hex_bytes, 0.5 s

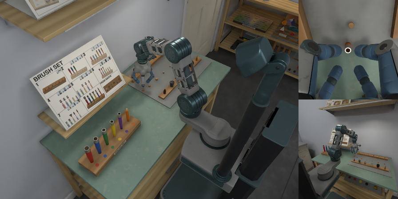R -42 1088 1084, 0 100 0, 5 0 -100, 40, tips 0 -29 157, 29 0 157, 0 29 157, -29 0 157. Base. Camera 1184, 0 76 65, 100 0 0

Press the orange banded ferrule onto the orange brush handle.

7F87F78DF800800800C04800800800800800800800800800800800800800800800
